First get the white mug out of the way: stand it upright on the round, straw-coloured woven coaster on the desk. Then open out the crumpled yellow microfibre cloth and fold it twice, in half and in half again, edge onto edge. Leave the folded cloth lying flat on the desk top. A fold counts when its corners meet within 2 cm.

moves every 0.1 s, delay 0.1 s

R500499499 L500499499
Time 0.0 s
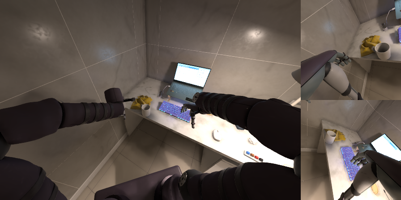C542 R565636352500600500474500596114t515476637i521609641m504609641r487610636l472611618e560534251 L456635367500600500527500404114t515524637i521391641m504391640r487390636l472389618e434538262

R500502499 L500502499
R500508499e500509500 L500508499e500509500
R500517499e500518500 L500517499e500518500
R499526499e500525500 L500526499e500525500
R499531499e502527502 L500532499e501528502
R499532499e502527503 L500532499e501528502
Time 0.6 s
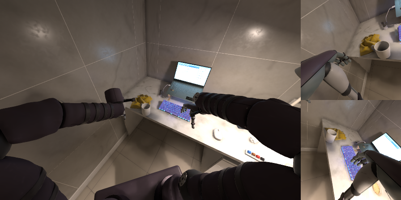C542 R565637352500600500474500596114t515476637i521609641m504609641r487610636l472611618e560535251 L456635367500600500527500404114t515524637i521391641m504391640r487390636l472389618e434539262

R500528499e501527501 L500529499e500527500
R500526499e500527500 L499526499e500527499
R500525499e499527499 L499525499e499527499
R500523499e499527498 L499523499e499527498
R500517499e497525496 L500517499e499524497
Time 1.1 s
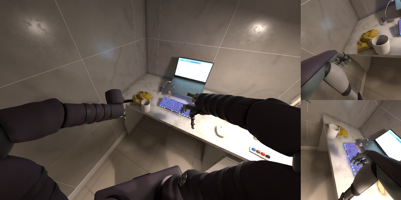C542 R565638352500600500474500596114t515476637i521609641m504609641r487610636l472611618e561535252 L456637367500600500526500404114t515524637i521391641m504391640r487390636l472389618e434539262

hold
hold
hold
hold
hold
Li499500500m500504500
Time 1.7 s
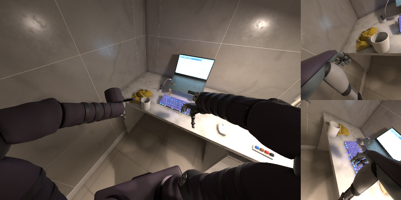C542 R565636352500600500474500596114t515476637i521609641m504609641r487610636l472611618e560534251 L456635367500600500527500404114t515524637i521391641m504391640r487390636l472389618e434538262

Li497500500m500531495r500515502l500506503
Li496500500m501560475r501550489l498534507
Li495500500m502562450r503573454l502572488
Li497500500m502537449r504555438l506570451
Lr503522457l507536441
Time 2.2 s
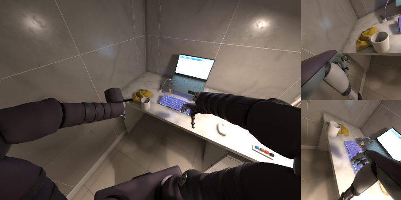C542 R565636352500600500474500596114t515476637i521609641m504609641r487610636l472611618e560534251 L456635367500600500527500404083t515525637i515391641m506463592r490466592l474464602e434538262

Lm501502488l503505465
Lr500500493l501497487
R499499499 Lt500497501i500504500r500499494l500499495
R491498505500502500500 L497500506500502500500t500489502i500512500
R480497514500504500500 L494500514500504500500i500512500
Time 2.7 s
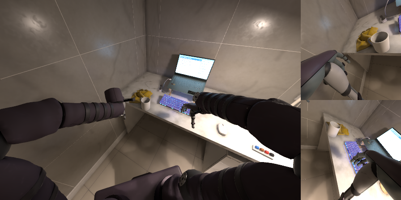C542 R565636352500600500474500597114t515476637i521609641m504609641r487610636l472611618e560534251 L456635368500600500526500403074t515520639i515396641m507465580r492468571l478469563e434538262

R466495524500506500500 L489501525500506500500t500486501i500512500
R456493532500508500500 L486501533500508500500t500488500i500512500
R450491536501509500500 L484502538500510500500t500489500i500512500
R448491537501509500500 L483502541501511500500t500489500i500512500
R446491538501509500500 L483502543501511500500t500488500i500512500
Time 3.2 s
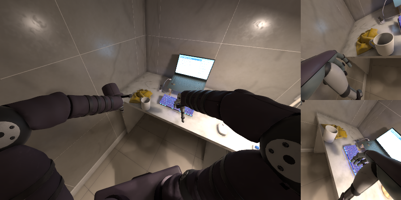C542 R549633365500600499485501599114t515476637i521609641m504609641r487610636l472611618e550532260 L451636381500600499515499401044t515500640i515417641m507465580r492468571l478469562e434542272

R445492539501510500500 L482502544501511500500t500489500i500512500
R444492539501510501500e445505531 L482501545501511500500t500492500i500512500
R443493539501510501500e442509531 L482502545501512500500t500495500i500511500
R443494539501510501500 L482502545501512500500t500496500i500505500
R443495539500510500500 L482502545500512500500t500495500i500503500
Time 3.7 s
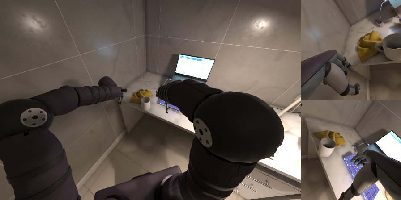C542 R526630381500600500499500600114t515476637i521609641m504609641r487610636l472611618e529534272 L444637399500600500498500400022t515487640i515435641m507465580r492468571l478469562e428552286

R444498540500510500500 L482501545500511500500t500498500
R445502540500509500500 L482501545500511499500t501494499i501511497m500500498r500500498l500499499
R446506539501510501500 L482502544501511499500t500496500i499500500m499500500r500500499l501500500
R447509538501509501500 L483502542501511500500t500490499i500507498m500500499r500500498l500500499
R451510534501509501500 L485502537501510500500t499500500i499495501m500500501r500500501l500500501
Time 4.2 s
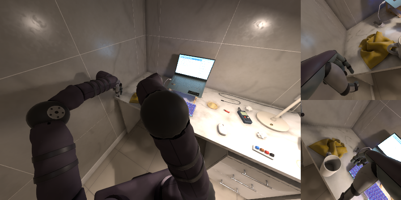C542 R504631397500600500513500599114t515476637i521609641m504609641r487610636l472611618e507544284 L437638418500600499482499402011t515479639i515440640m506465579r492468569l478468562e423569301

R457510530500508500500 L487501531501508500500i500496501
R470507521 L490501521500506500500
hold
R494501504
L500499500501500500500
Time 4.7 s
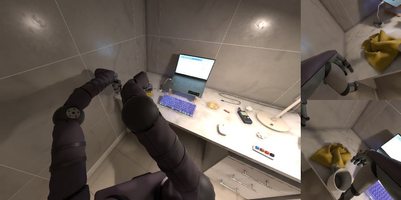C542 R492633405500600499520500598114t515476637i521609641m504609641r487610636l472611618e497553291 L433639426500600499474499403015t515481639i515436641m507465580r492468570l478468563e424581309

hold
hold
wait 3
R501498498 L502498498
hold
hold
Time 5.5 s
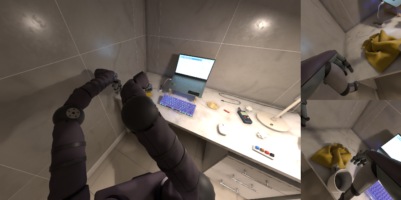C542 R492634406500600500520500598114t515476637i521609641m504609641r487610636l472611618e497553291 L433639427500600500475500403015t515481639i515436641m507465580r492468570l478468563e424580309

R501498499
hold
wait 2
R502510499t500504502i500495500m500495500r500495500l500496502
R503522498
R503534498i500495500m500495500r500495500
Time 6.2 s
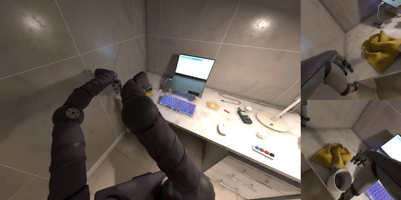C542 R492635405500600500520500598114t515478638i521606641m504607640r488607636l472608620e497553291 L433638427500600500475500403015t515481639i515436641m507465580r492468570l478468563e424580309

R502537498t500508501i500495500m500495500r500495500l500493501
R501535498i500495500m500495500r500495500
R501529499t500506500i500495500m500495500r500495500l500495500
R501518499t500505500i500495500m500495500r500495500l500496499
Rt500505500i500495500m500495500r500495500l500496500
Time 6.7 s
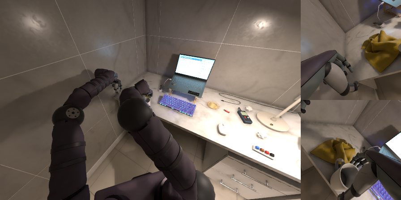C542 R493649405500600500520500598096t515487640i521598641m504599640r488599636l472600621e492558294 L433638426500600500475500403015t515481639i515436641m507465580r492468570l478468563e424580309

R500502499t500505500i500495500m500495500r500495500l500495500
Rt500505500i500495500m500495500r500495500l500495500
Rt500505500i500495500m500495500r500495500l500495500
Rt500505500i500495500m500495500r500495500l500495500
Rt500505500i500495500m500495500r500495500l500495500
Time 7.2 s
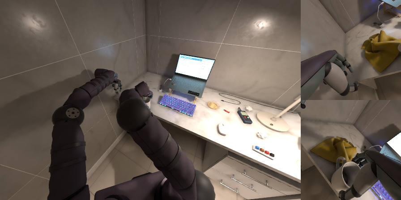C542 R493650405500600500520500598079t515496640i521590641m504590640r488591636l472591621e492558294 L433638426500600500475500403015t515481639i515436641m507465580r492468570l478468563e424580309

Rt500505500i501500500m500495500r500495500l500495500
Rt500499500i500501500m500495500r500495500l500495500
Rt500512501i500493500m500497500l500499500
Rt501526499i499485499m500494499
Rt501538496i499480498m500491498
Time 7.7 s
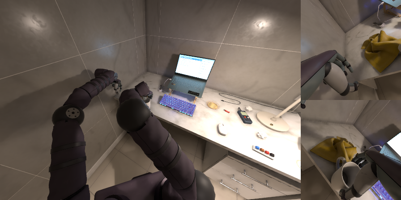C542 R493650405500600500520500598073t516500640i521587641m504587641r488584636l472585621e492558294 L433638426500600500475500403015t515481639i515436641m507465580r492468570l478468563e424580309

Rt501536496m500490498
Rt502535495i499479497m500487497r500498500l500498500
Ri499478497
Rl500499500
hold
hold
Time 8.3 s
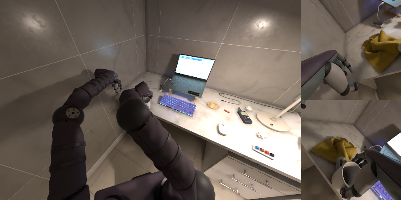C542 R493650405500600500520500598070t515502640i521588641m503587640r488582636l472584621e492558294 L433638426500600500475500403015t515481639i515436641m507465580r492468570l478468563e424580309

hold
R501485498 L502499499
R503470497 L504499498
R510455495 L506499497
R522449491500501500500e525475485 L506500497
R538458488500502500500e529474485 L506501497
R553472485500503500500e531475487 L507501498
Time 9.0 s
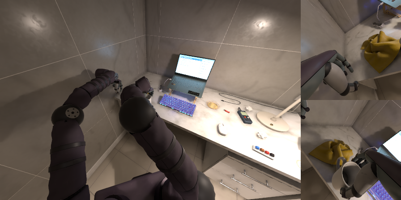C542 R497637403500600500521500598070t516502640i521588641m503587640r488582636l472584621e499551289 L434639426500600500475500403015t515481639i515436641m507465580r492468570l478468563e424579308

R562486483500504500500 L508500497
R567493482500504500500 L508500497
R567497482500503500500 L508500497
R568498482500503500500 L508501497
R568499482500503500500 L509501497
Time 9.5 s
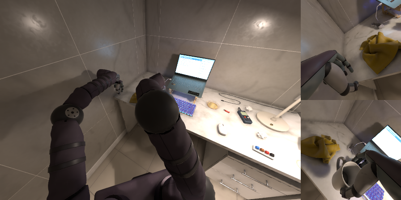C542 R522632397500600500525500597070t516502640i521588641m503587640r488582636l472584621e511543285 L437639425500600500475500403015t515481639i515436641m507465580r492468570l478468563e425578308

R568499482500504500500 L509501497501500500500
R568499482500504500500 L509501497
R568499482500504500500 L509501496
R568499482500504500500 L510502496
R568498482 L510501496
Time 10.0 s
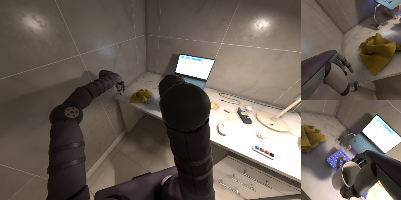C542 R550632390500600500530500595070t516502640i521588641m503587640r488582636l472584621e525537283 L441640425500600501475501403015t515481639i515436641m507465580r492468570l478468563e425576307

R568498482500503499500t500534496m501487498 L510501496
R568499482500504500500 L510501496
R567499482500504500500 L511502496
R567499482500504500500 L511502496501500499500
R567498482500503499500 L511502496
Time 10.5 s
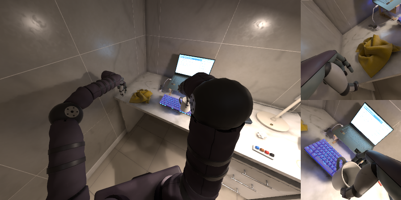C542 R578632384499600500535500594071t514502640i521588641m504587641r488582636l472584621e541535282 L445641423500600501475501403015t515481639i515436641m507465580r492468570l478468563e426574306

R568498482500503499500 L510502496
R568498482500504499500t502535495 L509501497
R568498482500504500500 L509501496e501500500
R567498482500504500500 L509501496
R567498485500504500500e552508490 L509501496
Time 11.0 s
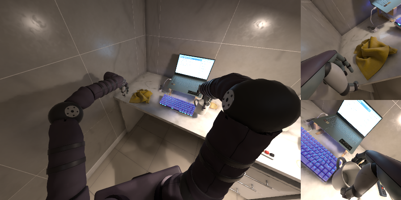C542 R605632377500600500540500592070t514502640i522588641m504588641r488582636l472584621e558535280 L449642422501600501475502403015t515481639i515436641m507465580r492468570l478468563e427573306

R566498496500504499500e564514488 L508501497
R564498509500504499500 L508501497501500500500
R556499527501504500500t503535496i498478497 L508501497
R548498541501504500500e579542507 L507501497
R541498552501504499500e569548521 L506501497
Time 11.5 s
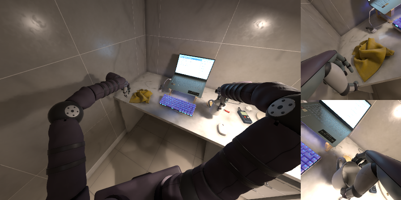C542 R631632380499600499544501590071t515502640i521588641m504587641r488582636l472584621e588545277 L453643422501600502475502403015t515481639i515436641m507465580r492468570l478468563e428571305

R535499559501503499500 L505501497
R531502561501504499500 L505501497
R527507558501504499500 L506500497
R516516545 L505500497
R506524530 L505500498
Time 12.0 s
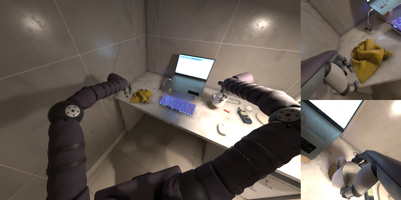C542 R645634403499600500549501587071t515502640i521588641m504587641r488582636l472584621e607566293 L455644421501600502475502403015t515481639i515436641m507465580r492468570l478468563e429571305

R500519516
R498509507 L501499498
hold
hold
hold
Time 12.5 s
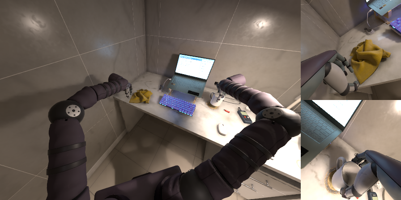C542 R646640409500600500550500587071t515502640i521588641m504587641r488582636l472584621e608570297 L456644421501600502475502403015t515481639i515436641m507465580r492468570l478468563e429570305

hold
hold
hold
R498497498 L498499499
hold
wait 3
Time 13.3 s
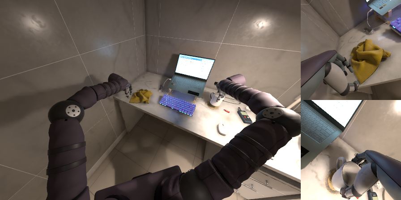C542 R646640409500600500550500587071t515502640i521588641m504587641r488582636l472584621e607570297 L456644421501600502475502403015t515481639i515436641m507465580r492468570l478468563e429570305

R500507503
R501517507e507516509
R501523507
R500521504
R499513501
hold
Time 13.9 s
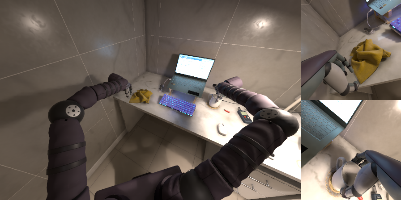C542 R646647412500600500550500587071t515502640i521588641m504587641r488582636l472584621e609574299 L456644421501600502475502403015t515481639i515436641m507465580r492468570l478468563e429570305

hold
hold
R500500499t501526497i499483498m501490498 L500504499500499500500
Rt500509500i500494500m500497500 L499509500500497500500
Rt500499500i500501500m500501500r500501500l500501500 L499514500500496500500
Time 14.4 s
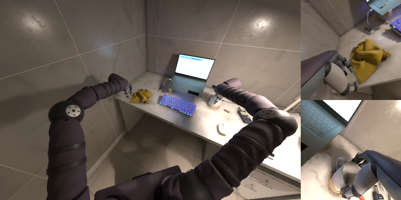C542 R646648412500600500550500587071t515502640i521588641m504588641r488582636l472584621e610574299 L456645421501600502476502403015t515481639i515436641m507465580r492468570l478468563e430571305

Rt500497500i500503500m500503500r500504500l500504500 L499516501501494500500
Rt500496500i500505500m500505500r500506500l500506500 L499519501501494500500
Rt500484500i500515500m500515500r500517500l500514500 L499521501500493500500
Ri500511500m500510500 L498522501500492500500
R499497499t500491499i500503499m500504499 L499522501500492500500
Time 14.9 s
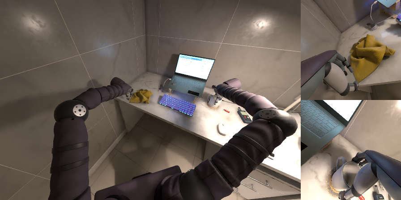C542 R646649412500600500550500587101t515485640i521602641m504601641r488598636l472599621e610574299 L455653422500600502484502401015t515481639i515436641m507465580r492468570l478468563e434571307

R499488499l500503500 L499521500
R499478499i500498500l500503500 L499519500
R499466499 L498516500
R499459498 L499514499
R499455499 L500512499
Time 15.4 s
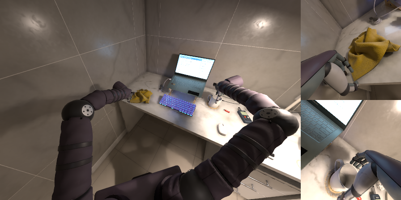C542 R646640412500600500550500587100t515484639i521599641m504600640r488600636l472603621e608572299 L455661422500600502489502401015t515481639i515436641m507465580r492468570l478468563e437573309

R499457498e496494501 L500510499
R499470499
hold
hold
hold
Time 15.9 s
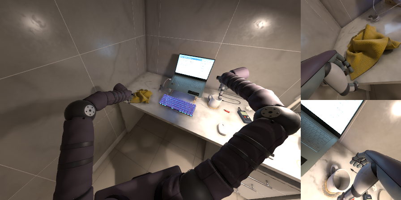C542 R646629412500600500550500587100t515484639i521599641m504600640r488600636l472603621e607570298 L455664422500600502489502401015t515481639i515436641m507465580r492468570l478468563e438574309

R499498499
hold
L500500499
L500501499
L500502499
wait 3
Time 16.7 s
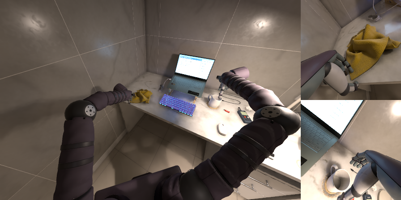C542 R646629412500600500550500587100t515484639i521599641m504600640r488600636l472603621e607570298 L455664422500600503489503401015t515481639i515436640m507465580r492468570l478468563e438574310

Ri500501500m500499500
Rt500498500i498503500m500486499r500491500l500498501 Li499498500
Rt500495499i496506500m501455481r500464491l499477503
Rt500493498i495508500m502442455r502441465l501440487
Rt500494498i496506500m502458452r504447443l505434456 Li500498501
Rm502483464r503473454l506462442
Rr502494477l504492460
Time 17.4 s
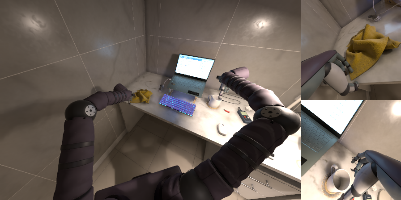C542 R646629412500600500550500587081t515477637i515609641m506537592r490534588l475532590e607570298 L455664422500600503489503401015t515481639i515436640m507465580r492468570l478468563e438574310

Rm501499493r500499492l502501488
Rr500500493l501500496 Li500498501
hold
R499498498t500502501i500499500 Lt500499500i500499501
R494497492500499500500t500519503i500488500 L499501499t500495500i500504500
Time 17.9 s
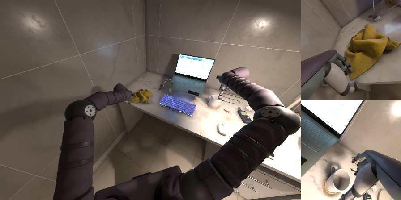C542 R646629412500600500550500587081t515476637i515609641m507535580r491532570l478531563e607570298 L455664422500600503489503401015t515481639i515436640m507465580r492468570l478468563e438574310

R485496482500497500500t500518502 L499502501i500505500
R471495475500496500500t500513501i500489500 L499502502t500496500i500505500
R456496473500495500500t500509500i500489500 L499502502t500497500i500505500
R444497479500493500500t500511500i500488500e478466477 L499502502t500497500i500505500
R436499488500492500500t500510500i500489500e478473484 L500502502t500497500i500505500
